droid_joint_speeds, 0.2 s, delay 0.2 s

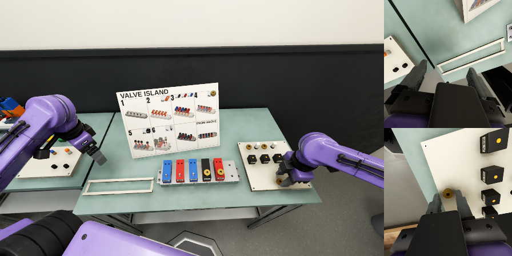R joints 118 64 51 120 -61 -86 -27, 433 -262 59, 0 0 -100, 97 23 0, 35. L joints 135 115 62 132 -35 -147 61, 311 436 148, 0 0 -100, -32 -95 0, 92. Torso joints 717. Base. Head 14 49. Camera 126 19 611, 64 16 -75, 25 -97 0

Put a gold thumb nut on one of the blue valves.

[-0.06, -0.02, -0.03, -0.03, -0.07, 0.08, -0.03, 0.62, 0.00, -0.01, 0.00, 0.00, 0.00, 0.00, 0.00, 0.02, 0.000, 0.000, 0.000, 0.00, 0.00, 0.00]
